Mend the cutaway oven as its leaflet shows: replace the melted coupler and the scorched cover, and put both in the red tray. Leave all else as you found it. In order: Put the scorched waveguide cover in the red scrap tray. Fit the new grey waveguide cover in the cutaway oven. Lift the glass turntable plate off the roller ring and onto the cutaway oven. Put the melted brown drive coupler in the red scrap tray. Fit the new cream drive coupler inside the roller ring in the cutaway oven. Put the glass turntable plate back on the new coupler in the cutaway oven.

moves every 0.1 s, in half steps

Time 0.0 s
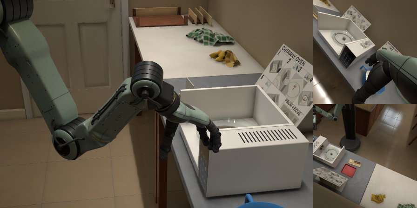C526 R520647483500600500590500544115t519487648i527625649m505626650r484626645e443649499

hold
Rm500498500
Ri497500500m500477498r500488501
Ri495500500m501448482r500451492
Ri493500499m502435455r502430465
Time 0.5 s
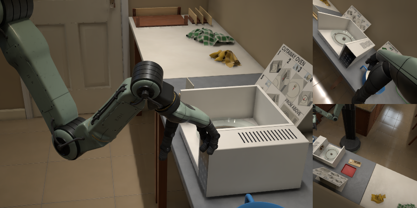C526 R520647483500600500590500544106t519487648i525625649m505600646r484608646e443649499

Rm502452449r503439438
Rm502479463r504471444
Rm501495485
Rm501498492
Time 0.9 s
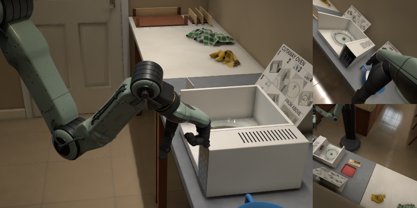C526 R520647483500600500590500544081t520487647i520621650m508553595r487548582e443649499

Rm500500495
Rm500500496r500500499 B501500502
B504500508
B508500516
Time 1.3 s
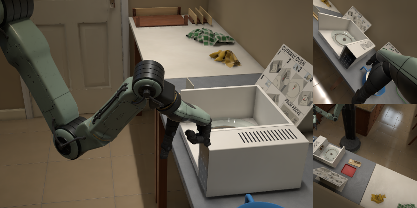C526 R521647486500600500589500545081t520487647i520621650m508552590r487548580e444649500

B513500523
R503502505 B517500530
B520501538
B523501545
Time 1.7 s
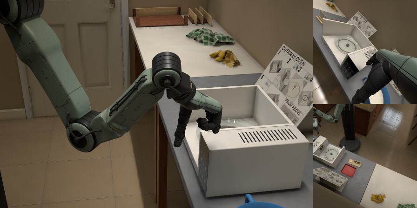C526 R531648504500600500584500554081t520487647i520621650m508552590r487548580e451649509

B527501549
B530501553
R502500503 B531502558
B533502563
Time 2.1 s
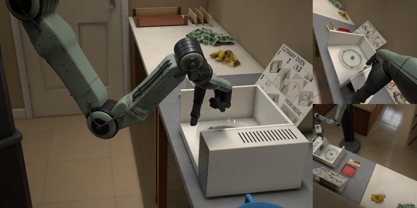C526 R543648537500600500574500568081t520487647i520621650m508552590r487548580e463649527

B535502563
B536502565
B536502567
B536502566
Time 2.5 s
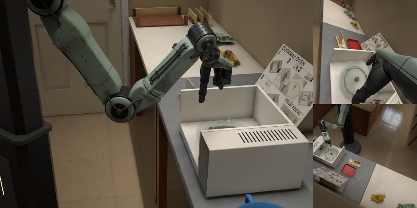C526 R550648577500600500559500581081t520487647i520621650m508552590r487548580e473649551

B535502564
B534502563
B532502560
B531502556
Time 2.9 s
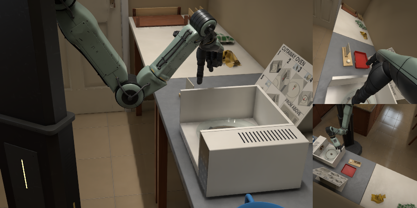C526 R548648612500600500544500590081t520487647i520621650m508552590r487548580e478649576

B528502551
B525502546
B522501539
B519501532
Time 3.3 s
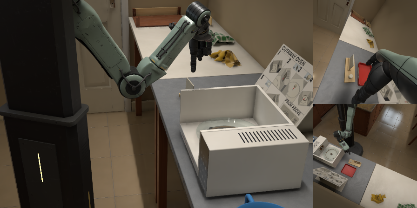C526 R543648641500600500530500595081t520487647i520621650m508552590r487548580e478649595

R500498496 B515501527
B511501521
B506501512
R501500497 B502501505
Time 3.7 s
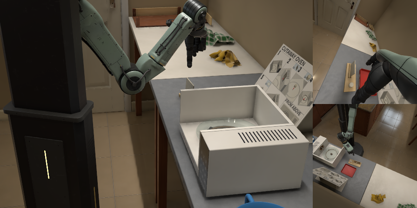C526 R539647653500600500524500597081t520487647i520621650m508552590r487548580e477649603

hold
hold
hold
hold
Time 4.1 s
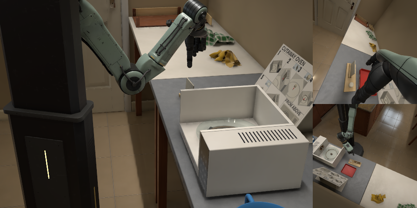C526 R539647653500600500524500597081t520487647i520621650m508552590r487548580e477649603

hold
hold
hold
R511502468492512491500t500503501i500497500 B500500500
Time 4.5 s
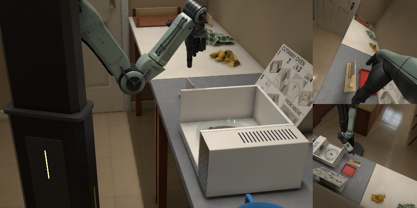C526 R540648652501600499525500597081t520487647i520621650m508552590r487548580e477649603

R520506438485522483500t500507501i500494500
R526504425483526480500t500510501i500492500
R532502422480528479500t500511500i500494499
R533504421480528479500t500510500i500493499
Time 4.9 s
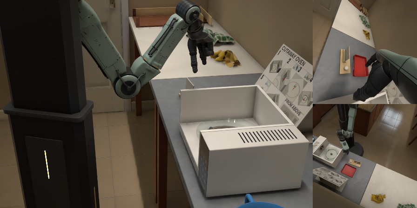C526 R547648635514598485545507589063t520499649i520610650m508552590r487548580e473651600

R530510423480526479500t500510500i500492500
R526508425480526479500t500511500i500490500
R526506425478528480500t500511500i500489500
R527504422478528480500t500511500i500489500
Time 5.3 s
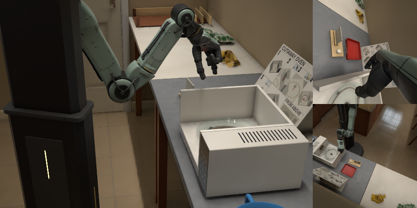C526 R553650617523592467563511576044t520512649i520598650m508552590r487548580e468654597

R529508421478528480500t500510500i500489500
R531514420478528480500t500510500i500489500
R529520421478528483500t500509500i500489500
R524522421478526483500t500510500i501489500
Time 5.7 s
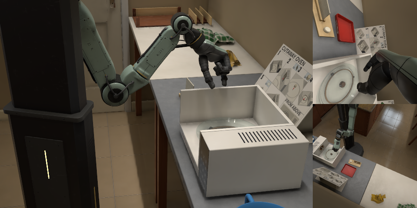C526 R560653598525582449579513559026t520524649i520585650m508552590r487548580e463656595

R520524422477526481500t500510500i500493500
R522526421477526481500t500510500i500494500
R525528419475528482500t500501499i500497499
R529532418475528482500t501508498i502487497m500500498r500500498
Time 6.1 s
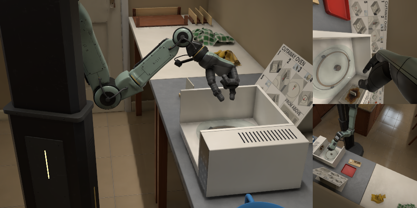C526 R564657582523571433590511542013t520533649i520578650m508552590r487548580e456658593

R529534418475526482500t500501500i500498500m500501500r499500500
R528532419477524481500t500502501m500500501
R526532420477524481500t499501501m500500501r500500501
R523528427478520483500t500506499i501495499m500500499r500500499
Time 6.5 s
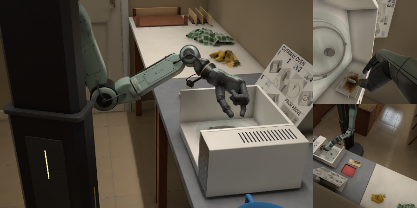C526 R571664561515554417598503520010t520535649i521575650m508552590r486548580e454659591

R522522440480516487500t500502500i500501500m500500499r501500500
R514512466489510493500i500501500
R505504490m500500501r500500501
hold
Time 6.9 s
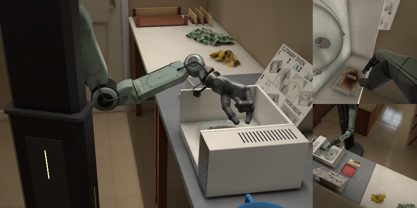C526 R574666554512547413599500513008t520537649i521575650m508553589r487548580e455659591

R498500501499498498500
hold
hold
R499520491
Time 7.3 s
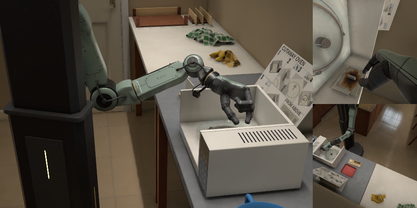C526 R574666554513547413599500514009t520537649i521575650m508553590r486548580e454659591

R498538482
R497544480
R497538480
R498530485
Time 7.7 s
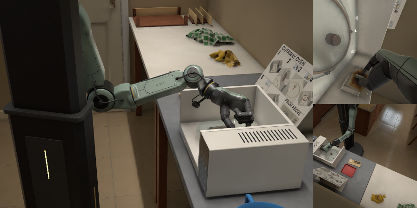C526 R573675550513547413599500514009t520537649i521575650m508553590r486548580e452660590

R502518487
R503510489
R501504490
hold
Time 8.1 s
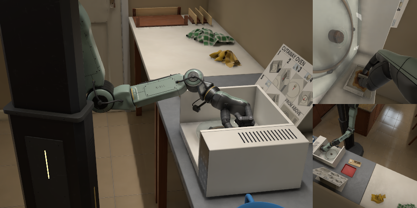C526 R573678548513547413599500514009t520537649i521575650m508553590r486548580e451660589

hold
R500500500
Rt500504500i500497500
Rt500506500i500496500
Ri500496500
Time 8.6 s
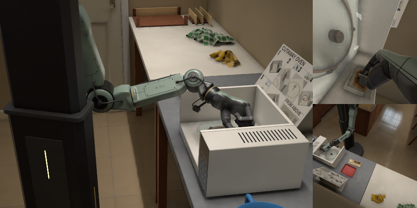C526 R573678548513547413599500514003t520541649i521572650m508553590r486548580e451660589

Rt500505500i501496500
Rt500505500i501496500
Rt500505500i501496500
Rt499505500i500496500
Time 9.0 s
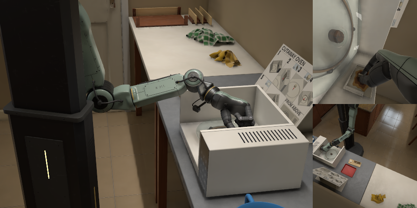C526 R573678548513547413599500514000t520545649i522569650m508553590r486548580e451660589

Rt500501500i500499500
Rt501510497i501491497m500500498r500500498
Rt502519492i503481492m500499496r500500496
Rt503526488i505475488
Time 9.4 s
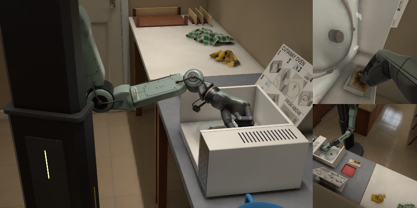C526 R573678548513547413599500514000t520547648i522567650m508552587r486548577e451660589

Rt503525489m500500496r500500496
Rt503526489i505476489m500500496r500500497
Rm500500496r500500497
R500486500m500500496r500501497
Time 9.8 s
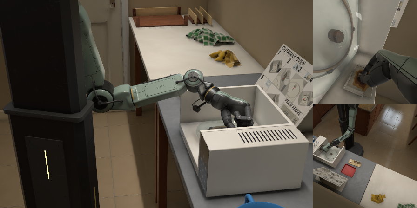C526 R573677547513547413599500514000t520548648i522566649m508552582r486548573e451660589

R499464498
R497448499m500500496r500501497
R497446499
R497446499m500500497r500501497
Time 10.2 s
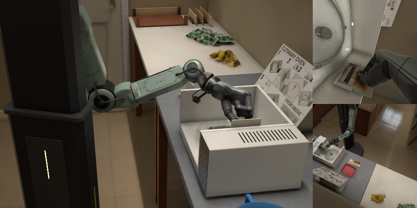C526 R573667547513547413599499515000t520548648i522566649m508552578r486550570e453659589

R499448498m500501497
R501452509
R500458526m500501498r500501499
R499470529
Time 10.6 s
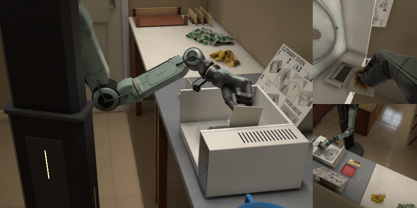C526 R573657551513547413599499515000t519548648i522566649m508554576r486551568e456658590

hold
hold
hold
hold
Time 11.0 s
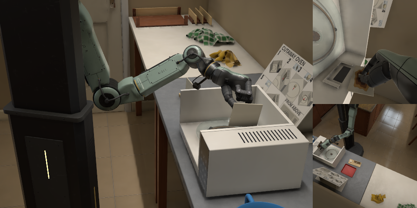C526 R573656551513547413599500514000t519548648i522566649m508554575r486551568e457658590

R507484545513502499500
R513466590527502498500
R514460607533502496500
R512466603534502498500
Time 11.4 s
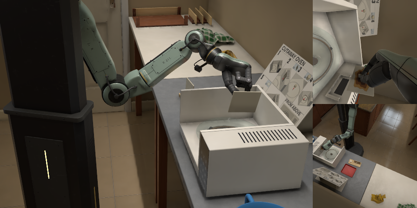C526 R575651567513560421599496513000t519548648i522566649m508554575r486551568e464656594

R510468600534502498500
R510468600534502498500
R511470601535502500500
R509472602535502500500
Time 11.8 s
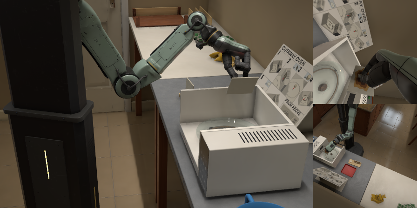C526 R578645593513580441599491509000t519548648i522566649m508554575r486551568e473651601

R506476605535502500500t505525490
R504482606535502500500
R506490605536502501500
R507502603534500502500
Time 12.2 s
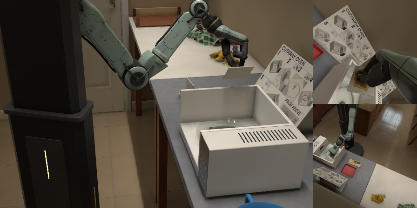C526 R579642615512591461599489506000t519548648i522566649m508554575r486551568e480646608

R508516601534500502500
R509530598534500505500
R509540591534500505500
R507546587533500503500
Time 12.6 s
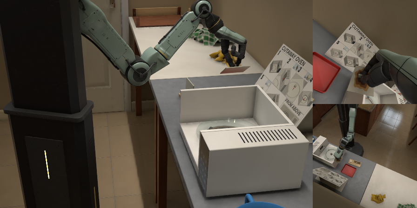C526 R581648638509598484600492503000t519548648i522566649m508554575r486551568e482644612

R505556584532500502500
R505564581530500503500
R504574580531500504500
R504578575531500504500
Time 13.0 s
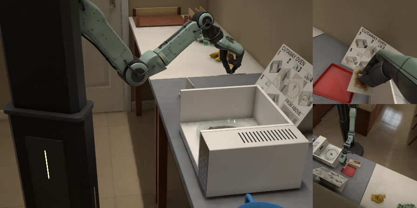C526 R582664659505599509600495501000t519548648i522566649m508554575r486551568e479645614

R505582570531500504500
R508584566533502503500
R506582562530502503500
R504578556527502502500t506525490
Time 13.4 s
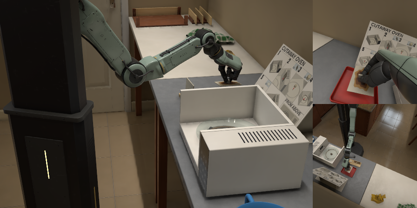C526 R583682675501595531600499499000t519548648i522566649m508554575r486551568e477646614

R502570546527502502500
R498558532523502502500
R498532513513502499500
hold
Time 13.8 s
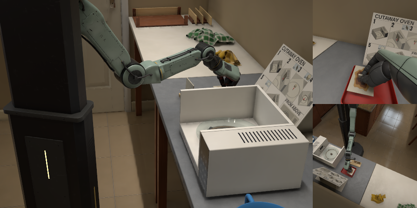C526 R583692682500590543600501498000t519548648i522566649m508554575r486551568e476647613

R501500497502502499500
R500500500
hold
hold
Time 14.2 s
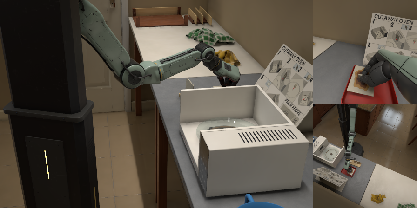C526 R583692682500590543600501497000t519548648i522566649m508554575r486551568e476647613

hold
R496526498506498501500
R496552498511498503500
R497558499509498504500
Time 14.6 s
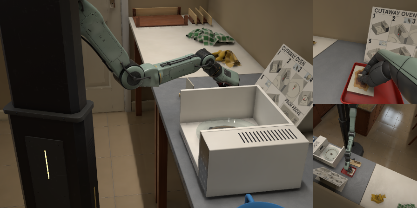C526 R582699682499588547600503498000t519548648i522566649m508554575r486551568e476648612

R498550501
R500536500
R499520498
R499508498
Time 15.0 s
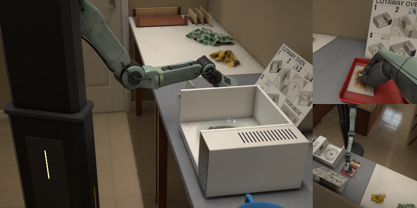C526 R582705682498588548600503499000t519548648i522566649m508554575r486551568e476647612

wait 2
Rt503513496i502488496
Rt499500500i500499500
Rt500499500i500501500
hold
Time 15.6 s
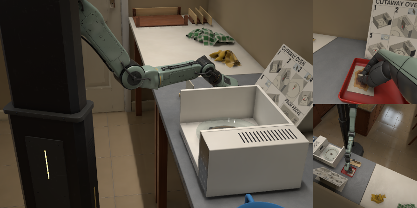C526 R582705682498588548600503499000t519546649i522568650m508554575r486551568e476647612

Rt501500499i500501499
Rt501499500
Rt500495500i499505500m500500501r500500501
Rt500490500i498509500m500500502r500498505
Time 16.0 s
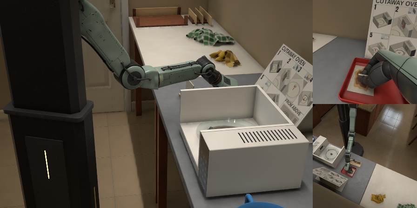C526 R582706682498588548600503499000t519544648i521571649m508554576r486551568e476647612

Rt500489500i499508501m500499508r500499506
Rt500490500i499504501m500497508r500499506
Rt500497500i500500501m500499509r500499506
Rt500501500i500499500m500500506r500499505
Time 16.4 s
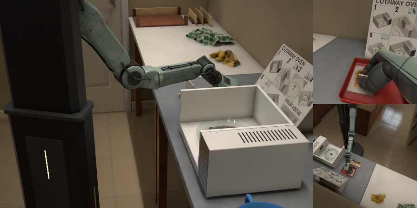C526 R582705682498588548600503499011t519534648i521576650m508551585r486549576e476647612

R500488500t500503500m500502504r500499504
R502464496i500499500m500500503
R501444490499502498500m499500502
R497438488498504497500
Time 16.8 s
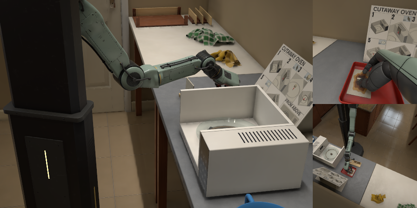C526 R583699681499588548600502498009t519536648i521576650m508552589r486549579e475648611

R495438477496508493500
R496438460489514486500
R497440445487520482500
R497440438486522481500
